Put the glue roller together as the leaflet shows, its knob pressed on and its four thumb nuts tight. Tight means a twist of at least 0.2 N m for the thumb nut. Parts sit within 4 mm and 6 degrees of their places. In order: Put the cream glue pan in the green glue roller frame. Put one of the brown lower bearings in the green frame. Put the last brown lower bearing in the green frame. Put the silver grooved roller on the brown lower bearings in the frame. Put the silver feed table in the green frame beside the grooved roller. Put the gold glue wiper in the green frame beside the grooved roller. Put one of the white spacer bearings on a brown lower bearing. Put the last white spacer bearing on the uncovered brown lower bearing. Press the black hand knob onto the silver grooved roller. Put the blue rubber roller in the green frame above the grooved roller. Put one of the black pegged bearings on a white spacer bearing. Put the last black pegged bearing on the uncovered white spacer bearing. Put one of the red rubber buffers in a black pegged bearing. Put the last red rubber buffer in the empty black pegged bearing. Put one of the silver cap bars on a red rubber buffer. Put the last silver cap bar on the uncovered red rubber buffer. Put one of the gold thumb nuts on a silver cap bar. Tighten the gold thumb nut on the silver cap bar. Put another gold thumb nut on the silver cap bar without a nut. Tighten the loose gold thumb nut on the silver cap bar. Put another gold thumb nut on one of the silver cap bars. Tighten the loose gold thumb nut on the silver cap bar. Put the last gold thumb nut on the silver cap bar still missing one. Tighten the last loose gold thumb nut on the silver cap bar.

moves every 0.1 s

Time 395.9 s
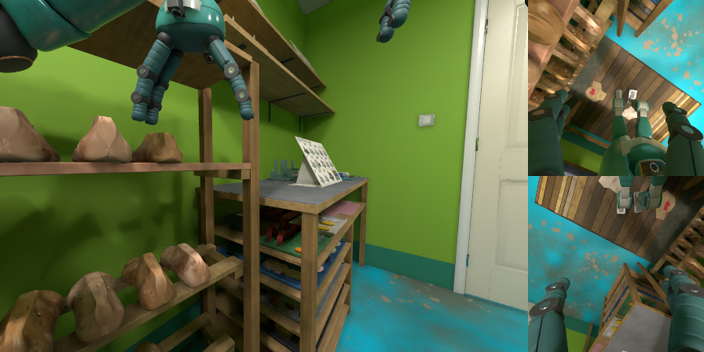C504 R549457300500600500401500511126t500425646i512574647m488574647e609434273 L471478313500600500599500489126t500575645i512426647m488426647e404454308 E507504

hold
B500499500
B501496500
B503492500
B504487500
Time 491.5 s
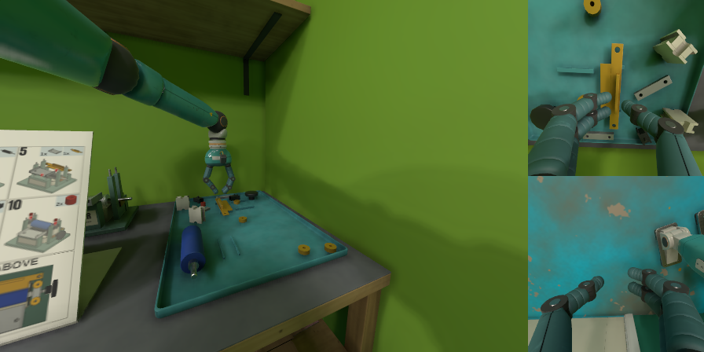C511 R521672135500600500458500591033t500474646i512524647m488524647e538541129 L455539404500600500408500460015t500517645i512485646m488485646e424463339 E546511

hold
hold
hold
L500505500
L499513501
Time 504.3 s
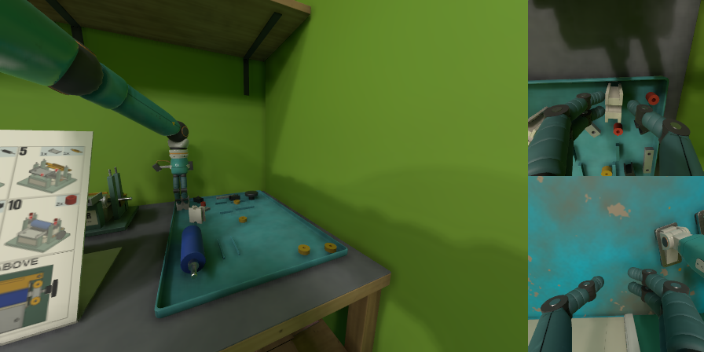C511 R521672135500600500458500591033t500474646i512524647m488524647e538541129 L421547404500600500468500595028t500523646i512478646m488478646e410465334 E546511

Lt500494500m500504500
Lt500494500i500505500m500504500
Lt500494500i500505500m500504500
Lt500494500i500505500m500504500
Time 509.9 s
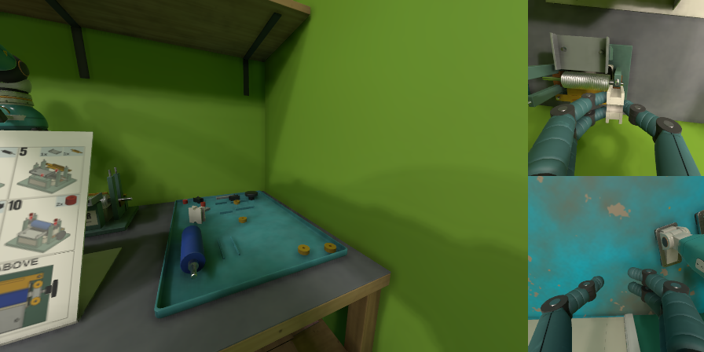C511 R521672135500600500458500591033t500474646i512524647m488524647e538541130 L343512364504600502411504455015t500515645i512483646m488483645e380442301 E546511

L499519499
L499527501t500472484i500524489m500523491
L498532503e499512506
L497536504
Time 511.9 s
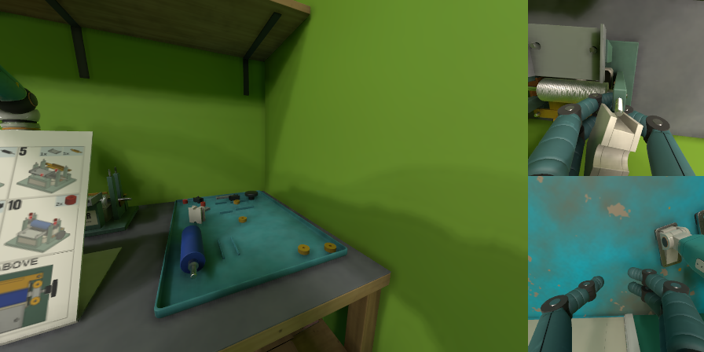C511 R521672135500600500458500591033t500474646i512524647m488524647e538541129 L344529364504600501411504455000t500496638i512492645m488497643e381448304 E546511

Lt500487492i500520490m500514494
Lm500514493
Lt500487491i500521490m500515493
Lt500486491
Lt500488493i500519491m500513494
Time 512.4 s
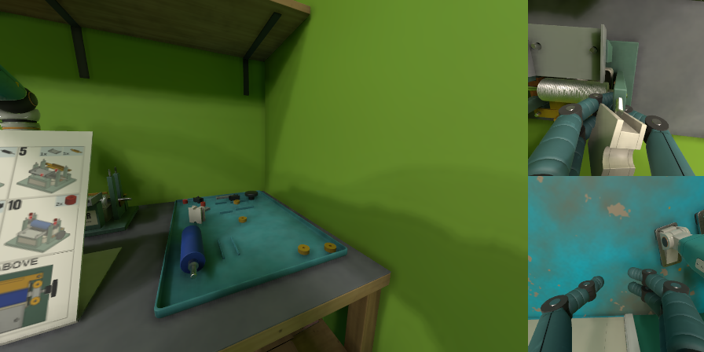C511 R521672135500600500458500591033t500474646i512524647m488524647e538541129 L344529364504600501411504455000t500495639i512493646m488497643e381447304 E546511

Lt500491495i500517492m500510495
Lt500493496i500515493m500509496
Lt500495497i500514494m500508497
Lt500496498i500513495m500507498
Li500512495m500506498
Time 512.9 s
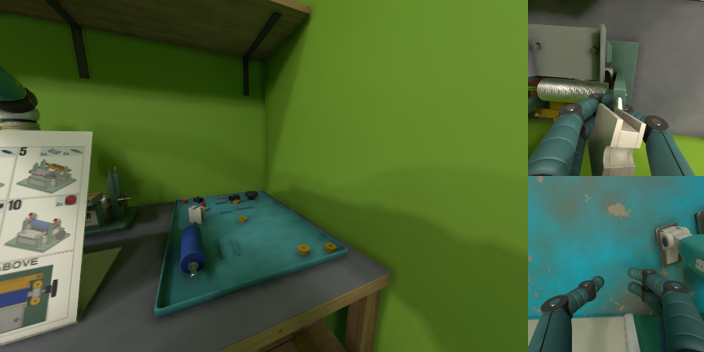C511 R521672135500600500458500591033t500474646i512524647m488524647e538541129 L344529364504600501411504455000t500496640i512492646m488497644e381447304 E546511

Lt500496499
Lt500499499i500512495
Lt500490492i500507497
Lt500488491
Lt500488490i500508497
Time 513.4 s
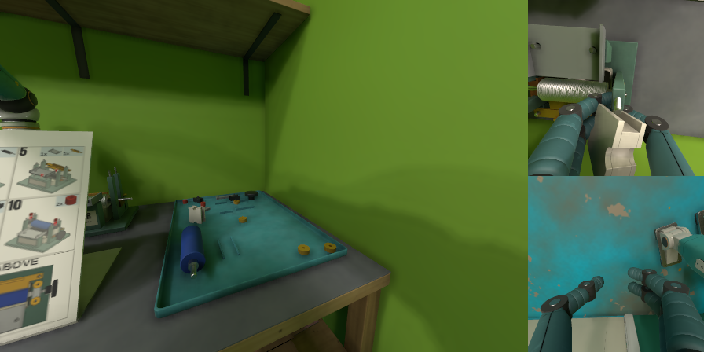C511 R521672135500600500458500591033t500474646i512524647m488524647e538541129 L344529364504600501411504455000t500495639i512491647m488496645e381447304 E546511

Lt500488490
L497500501
Lt500488490i500507497
hold
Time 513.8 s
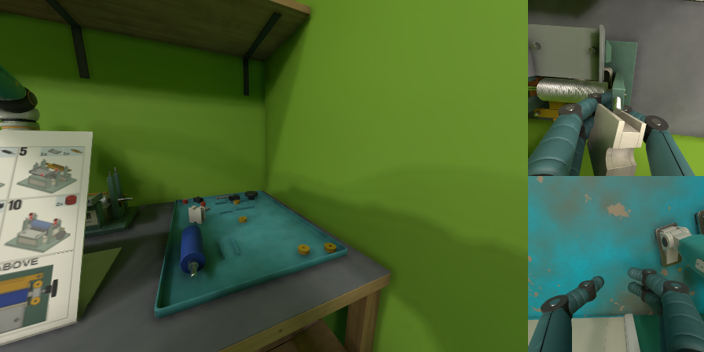C511 R521672135500600500458500591033t500474646i512524647m488524647e538541129 L344529364504600501411504455000t500494638i512490647m488496645e381447304 E546511

Li499507497m501507497
Lt500488490i499508497m501507497
Li499508497m501507497
Li500506498
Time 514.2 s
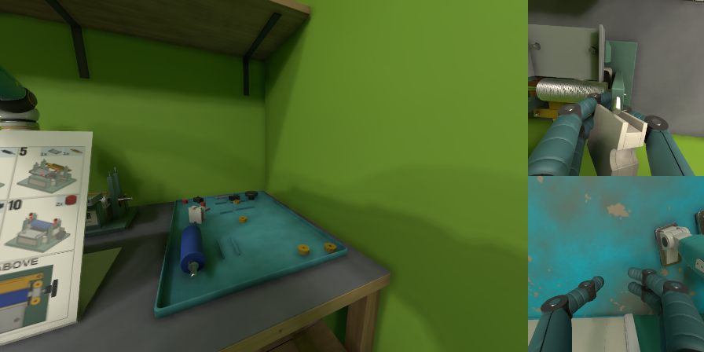C511 R521672135500600500458500591033t500474646i512524647m488524647e538541129 L344529364504600501411504455000t500494637i512490647m488495644e381447304 E546511

hold
hold
Lt500489490
L498499501
L498497501t500489490
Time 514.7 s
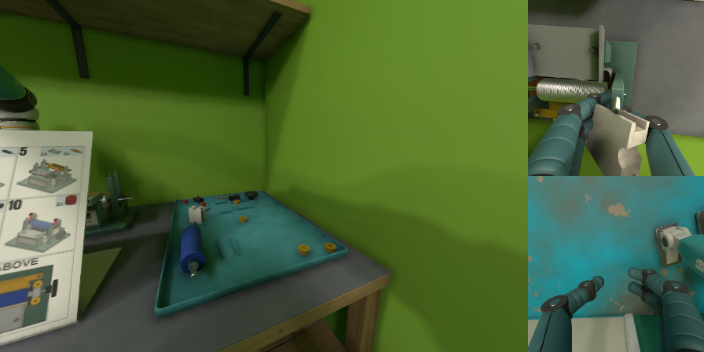C511 R521672135500600500458500591033t500474646i512524647m488524647e538541129 L344528364504600501411504455000t500492636i512489647m488495645e381447304 E546511

L498496502t500489490
L498496502t500489490
L498496502t500489490
L498495502t500489489m500505498
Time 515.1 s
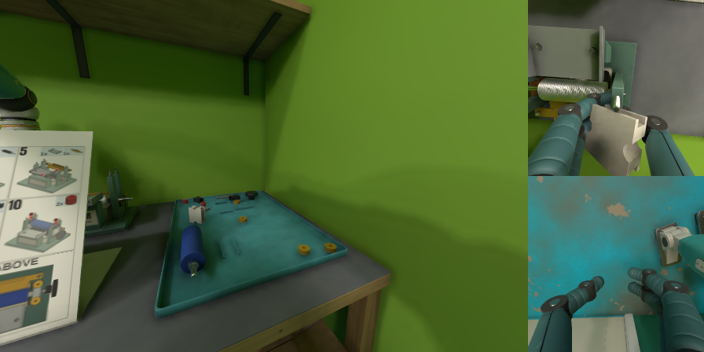C511 R521672135500600500458500591033t500474646i512524647m488524647e538541129 L344528364504600501411504455000t500491634i512489647m488495645e381447304 E546511

L498495502
L498495502t500490489m500505498
L498495502
L498494502t500493495i500507498
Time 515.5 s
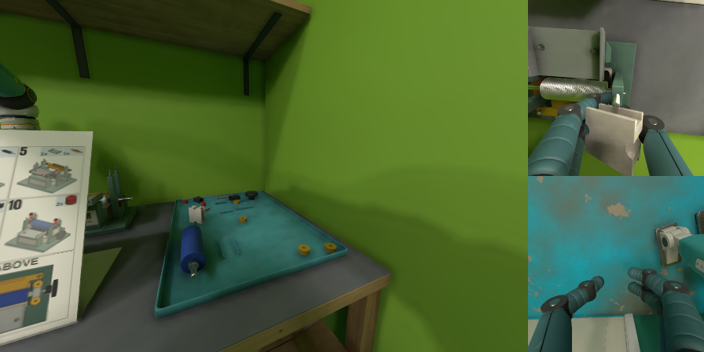C511 R521672135500600500458500591033t500474646i512524647m488524647e538541129 L344527364504600501411504455000t500486629i512489648m488494646e381447304 E546511

L498494502t500492494m500504499
L498495502t500492493
L498495502t500494495m500505498
Lt500497497i501506498
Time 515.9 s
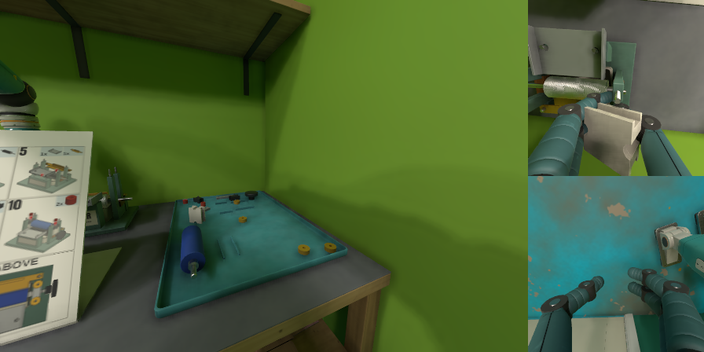C511 R521672135500600500458500591033t500474646i512524647m488524647e538541129 L344525364504600501411504456000t500485630i512489648m488491647e381446303 E546511

Lt500499498i501506498
Lt500501499i501505498m499505498
Lt500502500i501505499m499504498
Lt500502500i501504499m499504498
L499495500
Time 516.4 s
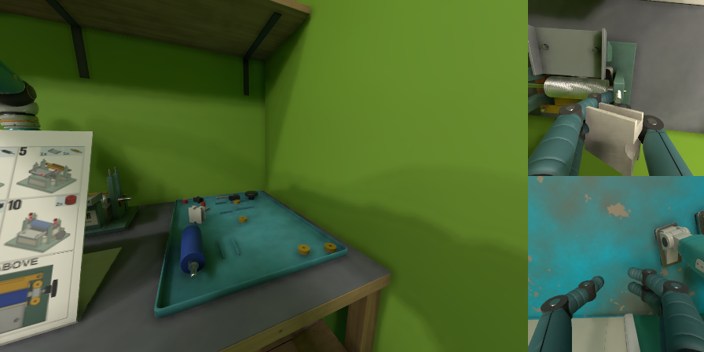C511 R521672135500600500458500591033t500474646i512524647m488524647e538541129 L344525365504600501410504456000t500488630i512490648m488491647e381446303 E546511

L499489500
L498485499500501500500t500494495i500504499m500503499
L497485499t500492494m500502499
L498485500t500491493i500505498
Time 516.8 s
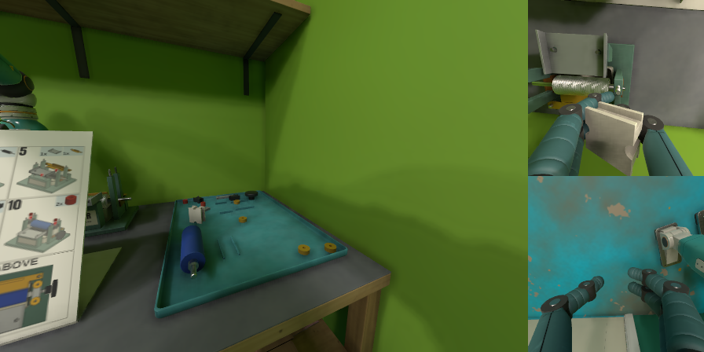C511 R521672135500600500458500591033t500474646i512524647m488524647e538541129 L344520364504600501410504457000t500486629i512490648m488491647e381444302 E546511

L499485500t500491493
L502485500500501500500m500503499
L504484501t500494495
L510484502500501500500
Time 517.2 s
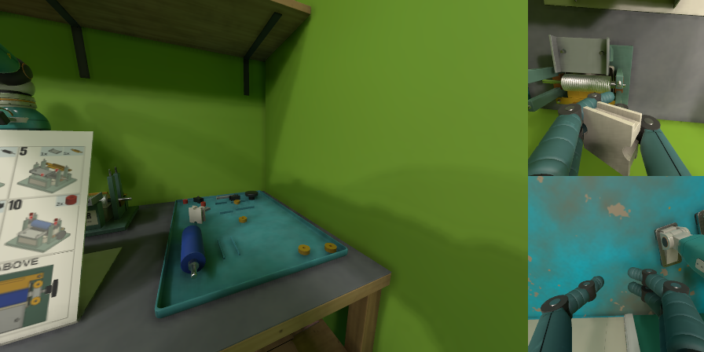C511 R521672134500600500458500591033t500474646i512524647m488524647e538541129 L345512365504600501410504457000t500484629i512490647m488490647e381442301 E546511

L515484503e498493492
L520486504500505500500
L524489506501510500500
L528492506501512500500
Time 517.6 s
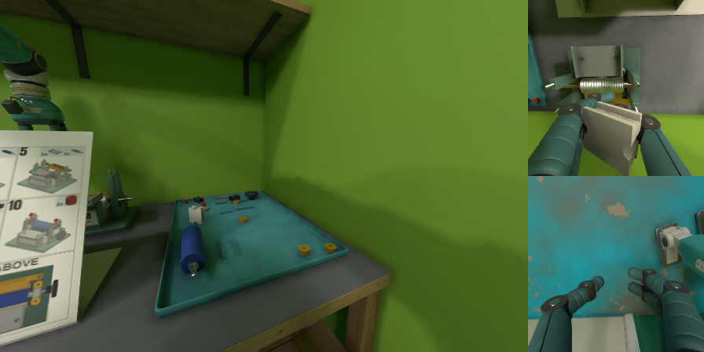C511 R521672134500600500458500591033t500474646i512524647m488524647e538541129 L354507367503600502406504467000t500484629i512490647m488490647e380438298 E546511

L530493505500511500500
L532493504500509500500
L531494504500508500500
L530495504500508500500
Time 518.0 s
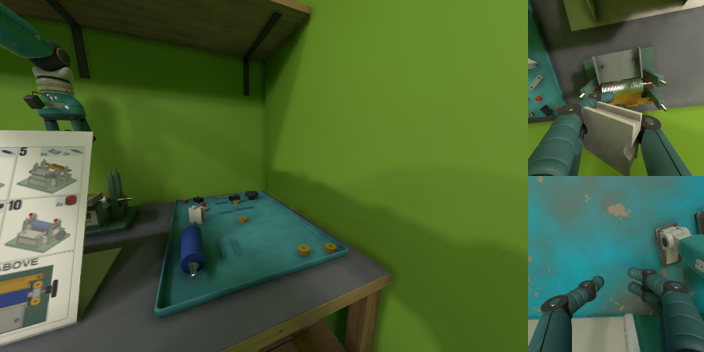C511 R521672135500600500458500591033t500474646i512524647m488524647e538541129 L368504369503600501402503480000t500483628i512490647m488490647e381435296 E546511

L531495505500508500500
L532495507500508500500e501500502
L531495508500507500500
L531496507500507499500
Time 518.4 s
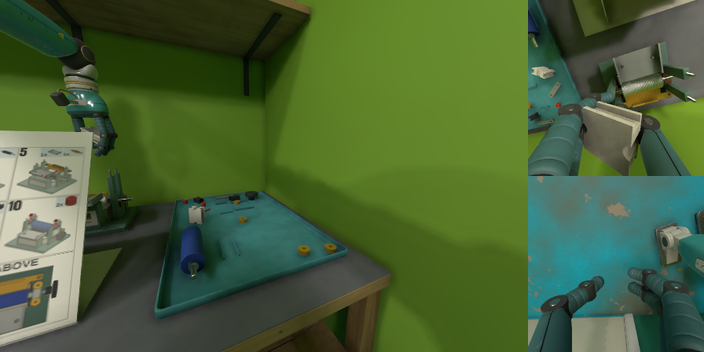C511 R521672135500600500458500591033t500474646i512524647m488524647e538541130 L381502372503600501400503491000t500484628i512490647m488491647e382435297 E546511

L531497505500507500500
L531498504500507500500
L531499502500507500500
L531501501500507500500
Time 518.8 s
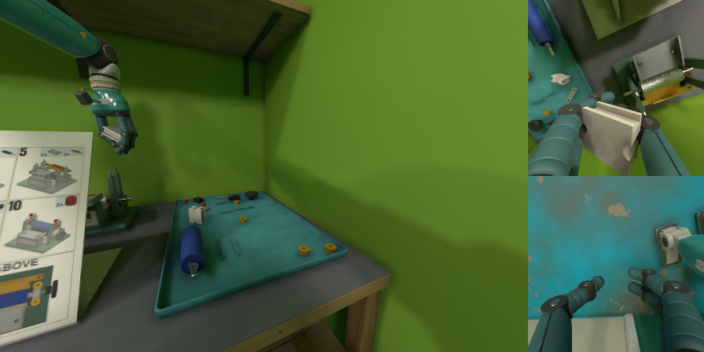C511 R521672134500600500458500591033t500474646i512524647m488524647e538541130 L395501373502600501400502502000t500484628i512490647m488490647e383434299 E546511

L531502501500507500500
L532504500500508500500
L532505500500509500500
L531505499501511500500e502506508
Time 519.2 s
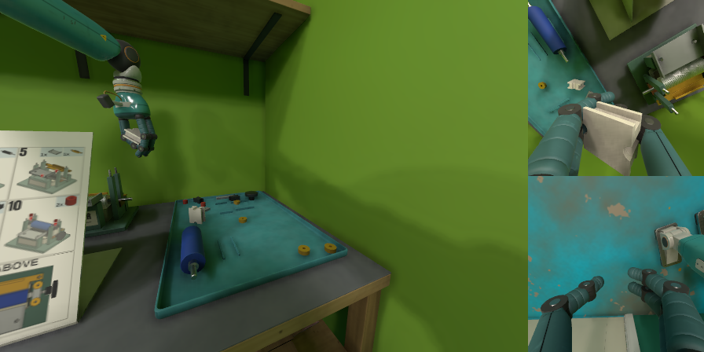C511 R521672134500600500458500591033t500474646i512524647m488524647e538541130 L409503374502600501401502515000t500483628i512490647m488491647e385435302 E546511

L531505499501512500500
L530506499500512500500
L529506498500512500500
L530507497500512500500
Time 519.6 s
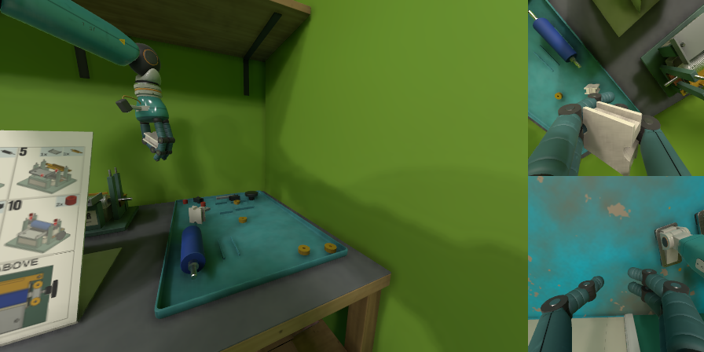C511 R521672134500600500458500591033t500474646i512524647m488524647e538541129 L422506373502600501406501533000t500484628i512490647m488491647e387437306 E546511

L530508496500511500500
L531509496500510500500
L531510496500509500500
L531509495500508500500
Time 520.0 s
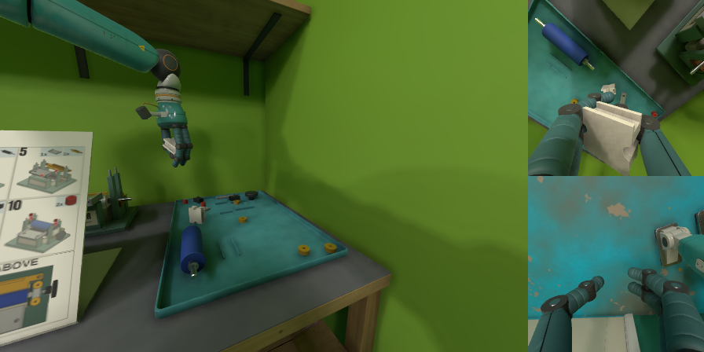C511 R521672134500600500458500591033t500474646i512524647m488524647e538541129 L436510371502600501412501547000t500484628i512490647m488491647e390439311 E546511

L530507495500508500500
L529508496500509500500
L529510497500509500500
L530511496500509500500
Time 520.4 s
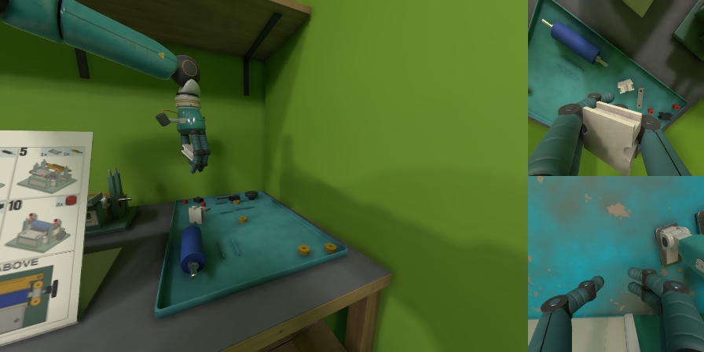C511 R521672134500600500458500591033t500474646i512524647m488524647e538541130 L449514370501600501418501558000t500483628i512490647m488491647e394443317 E546511

L531511495500509500500
L530511494501509500500
L530510494501508500500
L531510494500508500500
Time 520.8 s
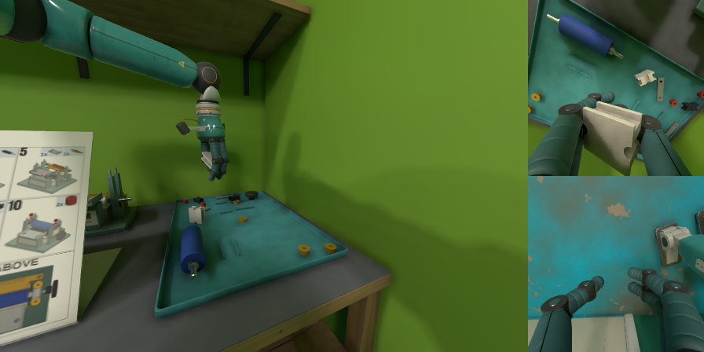C511 R521672135500600500458500591033t500474646i512524647m488524647e538541130 L462518367501600501427500568000t500484628i512490647m488491647e400447324 E546511

L531510495500509500500
L530509497500509500500
L530509498500509500500
L531509498500509500500e523511513
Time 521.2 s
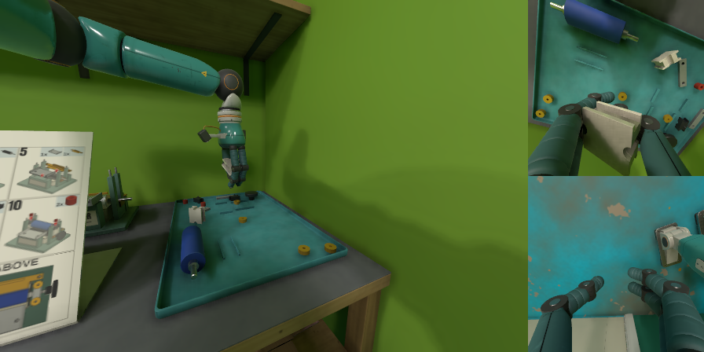C511 R521672134500600500458500591033t500474646i512524647m488524647e538541130 L476523366501600501437500578000t500484628i512490647m488491647e408453331 E546511

L530509496500508500500e523509513
L527509496500507500500
L524508496500507500500
L520506496500506500500
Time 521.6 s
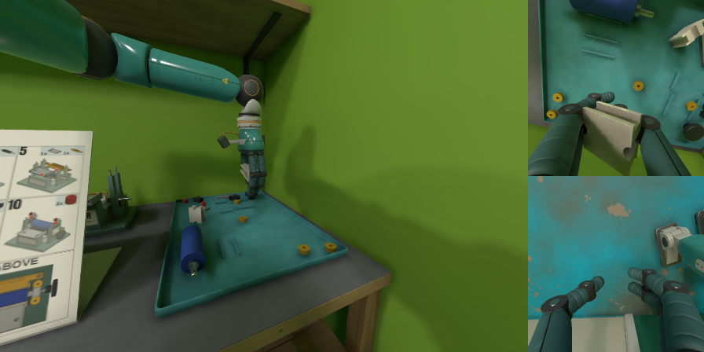C511 R521672135500600500458500591033t500474646i512524647m488524647e539541129 L486526364501600500445500583000t500483628i512490647m488491647e417457336 E546511

L515505497501505500500
L512504498501506500500
L511503498500508500500
L512505498500506500500
